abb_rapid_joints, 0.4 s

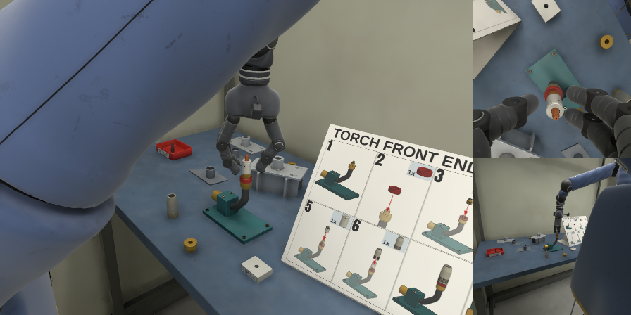R joints 134 16 -115 119 -57 32 47, 591 49 170, -1 3 -100, -83 55 3, 32, tips 0 -28 177, 15 27 178, -15 27 178. Torso joints 556. Camera 177 -515 495, 51 76 -41, 83 -55 2
MoveAbsJ [133.9,16.4,-114.7,119.0,-57.5,31.5,46.6], vmax, fine, tool0;
g_MoveTo 32.4;
Set_thumb [0.0,-28.0,176.5];
Set_index [15.2,26.7,178.0];
Set_middle [-15.2,27.2,178.4];
Set_torso [555.6];

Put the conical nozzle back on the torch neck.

MoveAbsJ [135.5,16.7,-114.1,118.3,-58.1,33.7,46.1], vmax, fine, tool0;
g_MoveTo 43.5;
Set_thumb [0.0,-34.1,176.5];
Set_index [15.2,32.7,178.0];
Set_middle [-15.2,32.1,178.4];
